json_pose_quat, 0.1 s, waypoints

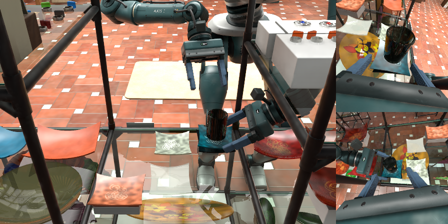R 367 -197 160, 66 15 -74, 23 -97 0, 77. L 434 -144 34, -6 -81 -58, -100 8 0, 107. Camera 1114 -291 538, -85 -2 -53, -2 100 -1
{"right": {"position": [0.367, -0.197, 0.160], "rotation": [0.042, -0.926, -0.106, -0.360], "gripper": 0.077}, "left": {"position": [0.434, -0.144, 0.034], "rotation": [0.337, 0.604, -0.652, 0.311], "gripper": 0.107}}

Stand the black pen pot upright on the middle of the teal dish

{"right": {"position": [0.366, -0.197, 0.160], "rotation": [0.040, -0.927, -0.105, -0.359]}, "left": {"position": [0.433, -0.094, 0.064], "rotation": [0.332, 0.607, -0.649, 0.316]}}
